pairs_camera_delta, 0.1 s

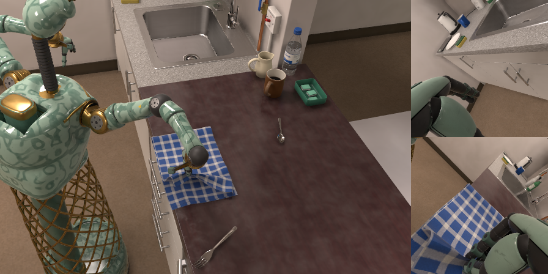R -58 107 1419, -5 70 72, -17 -71 68, 0, tips 13 26 103, 17 36 103, 4 34 103. L -547 -318 1751, -5 69 72, -15 71 -69, 81, tips 13 10 103, 18 -89 104, 3 -89 105. Camera 1173, 5 -69 -72

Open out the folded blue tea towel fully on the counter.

R: position x=-1 y=+9 z=+6 rotation rx=-0.1 ry=+0.6 rz=+0.8 thumb thumb_x=+5 thumb_y=+34 thumb_z=-17 index index_x=-4 index_y=-21 index_z=-14 middle middle_x=+1 middle_y=-7 middle_z=-6 | L: position x=+0 y=+0 z=+0
